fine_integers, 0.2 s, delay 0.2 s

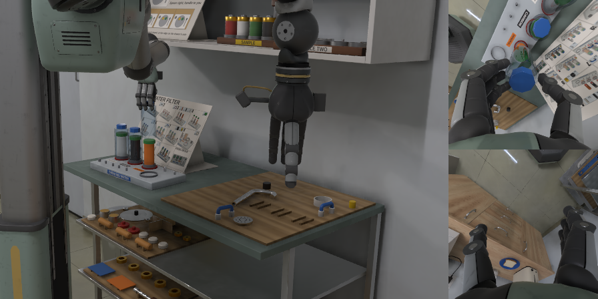R 467 -300 363, 0 0 -100, 0 100 0, 126, tips 0 -75 145, 23 74 147, 0 74 147, -23 74 147. L 16 847 281, -1 2 -100, 18 98 2, 53, tips 0 34 144, 23 -30 146, 0 -37 147, -23 -29 146. Base. Camera 389 -1231 614, -4 97 -23, 100 4 2
46747,-30004,36282,-6,-31392,44,12610,0,-7532,14508,2303,7367,14673,0,7367,14672,-2303,7367,14672,1590,84694,28120,-2769,-31221,-314,5342,0,3428,14440,2303,-3049,14613,0,-3685,14665,-2303,-2885,14556,0,0,0

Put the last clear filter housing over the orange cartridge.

46733,-29989,36292,-9,-31395,30,12610,0,-7528,14510,2303,7360,14675,0,7360,14675,-2303,7360,14675,1678,84481,27397,-2770,-31220,-314,3852,0,1919,14134,2303,-2404,14507,0,-2276,14452,-2303,-2508,14482,-4,-4,-2
